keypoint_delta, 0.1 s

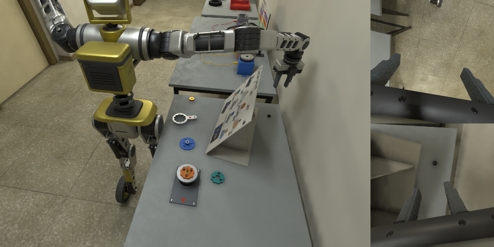R 448 569 837, -1 100 5, 99 1 11, 42. L -390 320 1128, 0 100 0, -99 0 16, 110. Base. Camera 786, 0 70 71, 100 0 0

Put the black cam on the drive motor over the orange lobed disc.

R500552496500500511500500511 L500500500 B500500500
